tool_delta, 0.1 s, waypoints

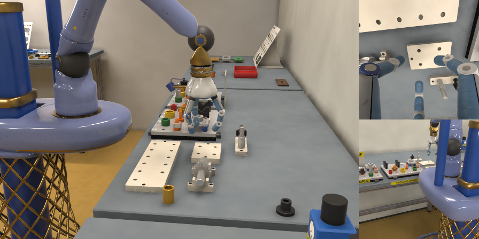R 61 357 1075, 1 100 0, 69 -1 72, 63, tips 0 -39 147, 34 20 146, -34 20 147. Base. Camera 446, 0 30 95, 100 1 0

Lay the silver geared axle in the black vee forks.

R486485500501500515501t500500500i500500500m500500500 B500500500
